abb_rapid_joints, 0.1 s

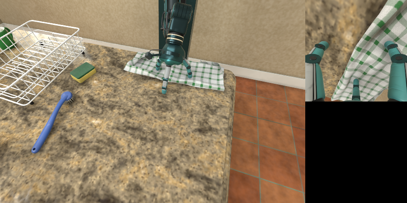R joints -22 20 115 -15 -95 -164, 494 131 16, 4 0 -100, -100 3 -4, 148, tips 0 -84 152, 74 43 152, -74 43 152. Torso joints 675. Camera 988 247 498, -57 -24 -79, -34 94 -4
MoveAbsJ [-21.6,19.9,114.7,-15.3,-94.6,-163.6], vmax, fine, tool0;
g_MoveTo 147.8;
Set_thumb [0.0,-83.6,152.3];
Set_index [74.1,42.8,152.0];
Set_middle [-73.8,42.6,152.2];
Set_torso [674.7];

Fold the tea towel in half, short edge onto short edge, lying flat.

MoveAbsJ [-23.1,17.0,118.7,-15.0,-95.6,-164.2], vmax, fine, tool0;
g_MoveTo 147.7;
Set_thumb [0.0,-84.3,152.4];
Set_index [72.1,41.7,152.1];
Set_middle [-71.8,41.6,153.2];
